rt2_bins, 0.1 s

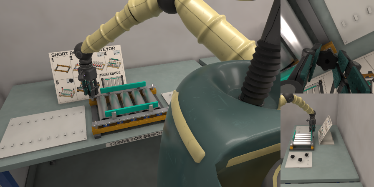R 739 287 97, 0 1 -100, 72 70 0, 36. Base. Camera -157 282 659, 79 -24 -56, -31 -95 -2

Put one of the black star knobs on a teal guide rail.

0 128 128 128 128 127 90 255 128 128 128
